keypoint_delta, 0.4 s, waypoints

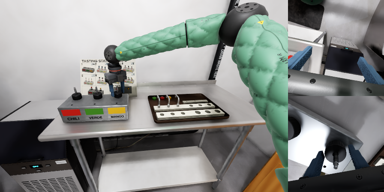R -151 284 589, 0 100 0, 70 -1 72, 58. L -551 143 278, 0 100 0, -99 0 -10, 110. Base. Head -6 27. Camera 1344, 0 46 89, 100 0 0

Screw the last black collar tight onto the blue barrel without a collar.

R499501500563499477436500520 L499500499 B500500500 E501500
